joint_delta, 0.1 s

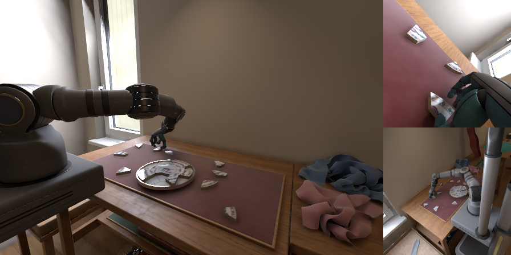R joints 49 86 75 74 -45 64 -76, 542 23 803, 0 0 -100, 6 100 0, 20, tips 13 16 91, 14 62 92, 5 36 63. Torso joints 526. Base. Camera -101 -534 1096, 85 49 -22, 50 -87 1

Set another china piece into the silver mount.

R495509492495497489497498t500502499i500498499m500500500
